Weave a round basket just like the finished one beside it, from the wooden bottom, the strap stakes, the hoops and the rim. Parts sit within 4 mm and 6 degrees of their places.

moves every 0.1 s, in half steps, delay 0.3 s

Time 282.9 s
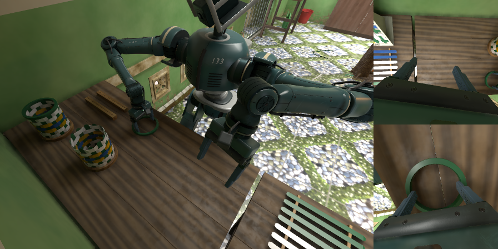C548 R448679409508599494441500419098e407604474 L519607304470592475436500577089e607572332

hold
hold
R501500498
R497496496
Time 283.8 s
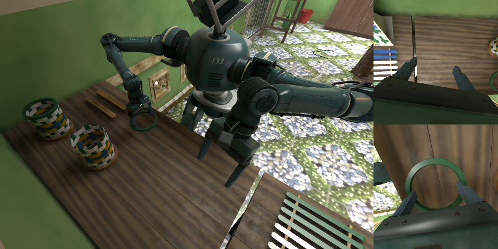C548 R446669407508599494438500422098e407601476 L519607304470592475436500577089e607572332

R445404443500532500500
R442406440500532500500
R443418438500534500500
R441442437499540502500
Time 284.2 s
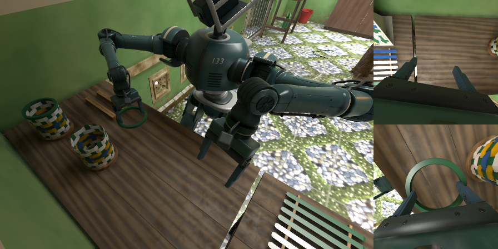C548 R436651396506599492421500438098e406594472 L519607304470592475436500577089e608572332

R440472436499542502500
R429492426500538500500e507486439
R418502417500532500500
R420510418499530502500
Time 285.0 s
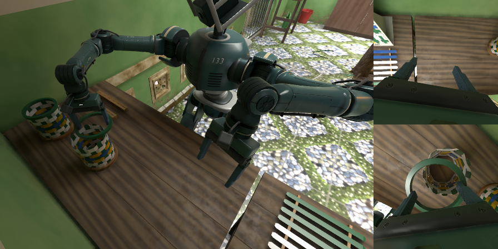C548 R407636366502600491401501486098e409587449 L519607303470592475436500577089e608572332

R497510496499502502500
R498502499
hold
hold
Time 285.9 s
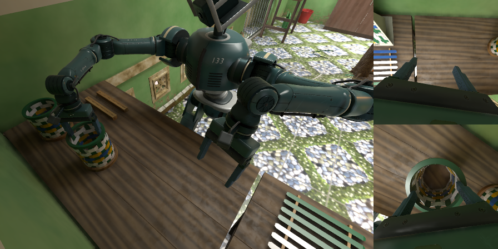C548 R402641361501600490400500494098e411589441 L519607304470592475436500577089e608572332

R500512500
hold
R500502500
hold
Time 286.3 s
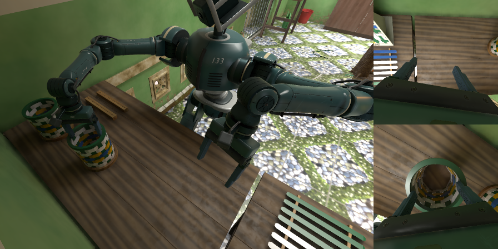C548 R402644361501600490400500494098e410590441 L519607304470592475436500577089e608572332

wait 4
R500502500
hold
hold
R500502500500500500490
R500502500500500500490
R500500500500500500490
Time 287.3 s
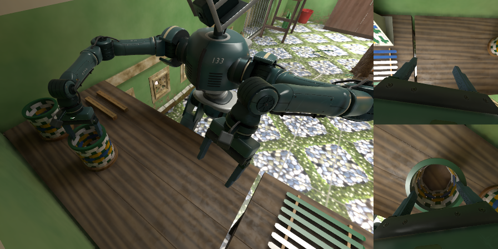C548 R402645361501599490400500494098e410591441 L519607304470592475436500577089e608572332

hold
R500490500
R500476500
R500462500
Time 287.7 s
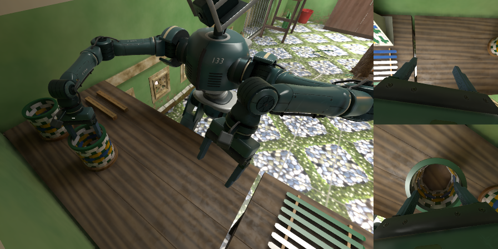C548 R402645361501599490400501494084e410591441 L519607304470592475436500577089e608572332

R500452500
R500454500
R500462500500500500505
R500478500
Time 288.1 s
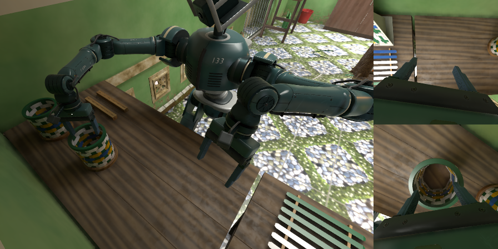C548 R402640361501599490400500494084e411589441 L519607304470592475436500577089e608572332

hold
R500498500502500501497
hold
hold
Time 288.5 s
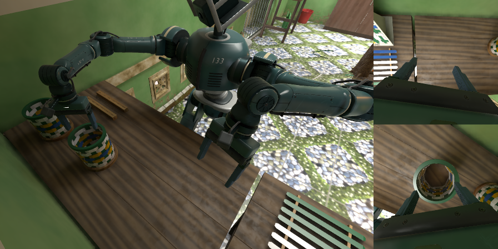C548 R402633361501599490400500494089e411586441 L519607304470592475436500577089e608572332

hold
hold
R505502522496508500500
R510500549494516499500
R512498581491528500500
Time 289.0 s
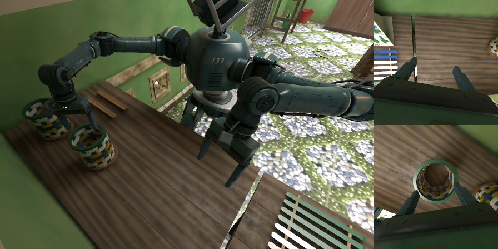C548 R402632361501600491400500494086e411586440 L519607304470592475436500577089e608572332

R517498599491534500500e483500616
R519498609490538502500
R520498611490540502500
R517498610490540502500
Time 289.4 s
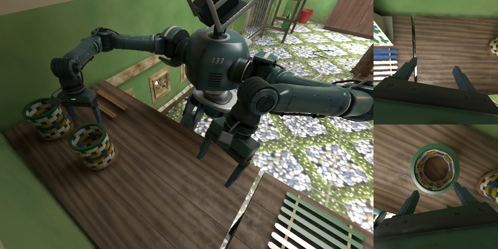C548 R404633373498599485400500509086e408586452 L519607304470592475436500577089e608572332

R515498600490536502500
R512498577493526501500
R508500553497518501500
R503500526500510500500
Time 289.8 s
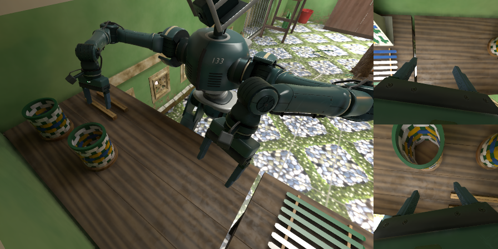C548 R408632396491597479407499536086e408589479 L519607304470592475436500577089e608572332

hold
hold
hold
hold
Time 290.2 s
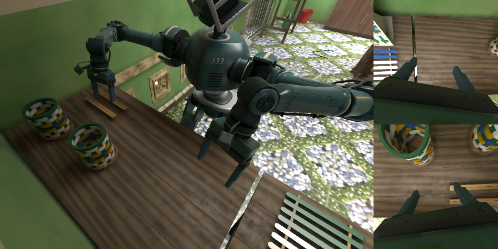C548 R409632406488597477412500547086e411592492 L519607304470592475436500577089e608572332

hold
hold
hold
hold
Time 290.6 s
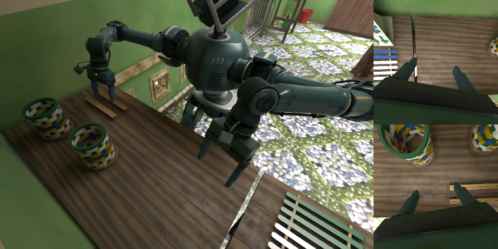C548 R409632406488597478412500547086e411592492 L519607304470592475436500577089e608572332

hold
hold
hold
hold
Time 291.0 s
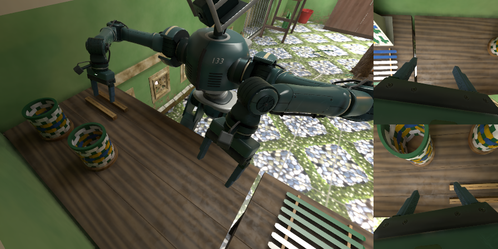C548 R409632406488597478412500547086e411592492 L519607304470592475436500577089e608572332

done
